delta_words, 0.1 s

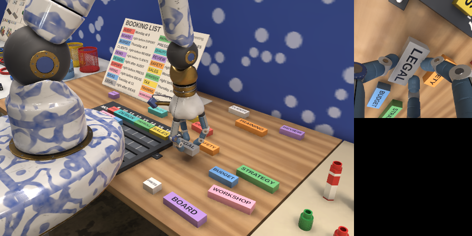R 37 457 789, 9 99 9, 68 -12 73, 31, tips 0 -31 147, 17 11 147, -16 11 147. Base. Camera 514, 0 44 90, 100 -1 0

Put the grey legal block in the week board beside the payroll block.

R left 25 up 21 away 22 tipaway 0 close 15t500509498i499495499m501494499
